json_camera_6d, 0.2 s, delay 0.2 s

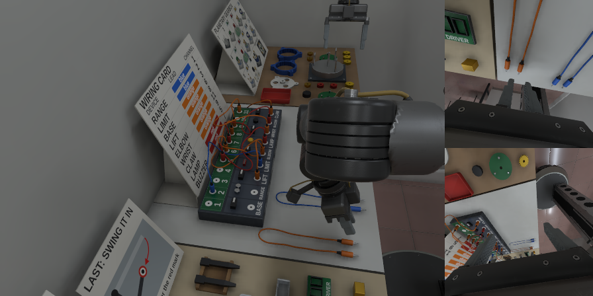R 389 -330 1151, -3 97 25, 97 8 -22, 100. L 288 173 816, 46 75 48, 26 -63 74, 22. Base. Camera 739, -8 -78 -63
{"right": {"position": [0.389, -0.330, 1.151], "rotation": [0.238, -0.238, 0.941, 0.971, 0.084, -0.224], "gripper": 0.100}, "left": {"position": [0.288, 0.173, 0.816], "rotation": [-0.849, 0.219, 0.481, 0.256, -0.625, 0.737], "gripper": 0.022}, "base": [0.000, 0.000, 0.000]}

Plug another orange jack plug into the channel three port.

{"right": {"position": [0.389, -0.329, 1.151], "rotation": [0.238, -0.238, 0.941, 0.971, 0.084, -0.225], "gripper": 0.100}, "left": {"position": [0.287, 0.186, 0.827], "rotation": [-0.780, 0.317, 0.539, 0.261, -0.619, 0.741], "gripper": 0.022}, "base": [0.000, 0.000, 0.000]}
